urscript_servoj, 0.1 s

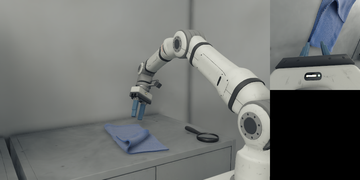R joints 8 55 59 21 87 -34, 696 -7 52, -28 41 -87, -28 83 48, 39. Torso joints 493. Camera -329 601 337, 86 -50 -14, -51 -86 -1
servoj([0.1388, 0.9613, 1.0236, 0.3734, 1.5226, -0.5903])
rq_move(165)
set_torso([0.493])

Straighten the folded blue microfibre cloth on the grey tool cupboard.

servoj([0.1286, 0.8864, 1.1023, 0.3662, 1.4657, -0.4582])
